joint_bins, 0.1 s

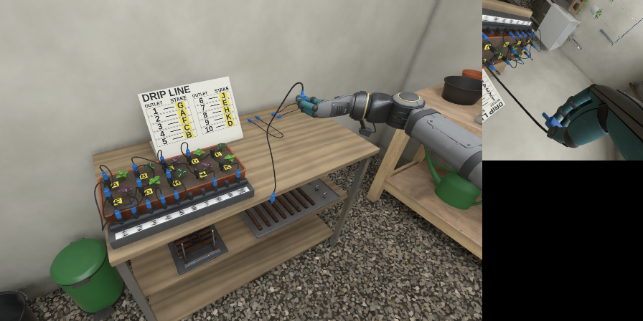R joints 54 18 48 76 71 52 -172, 615 15 1260, 99 13 -7, -13 99 0, 8, tips 13 28 105, 18 49 105, 3 49 105. Torso joints 478. Base. Camera 135 398 1544, 71 -31 -63, -40 -92 0

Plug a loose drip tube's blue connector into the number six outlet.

128 128 128 128 128 128 128 0 128 128 128 128 128 128 128 128 128 128 127 129 128
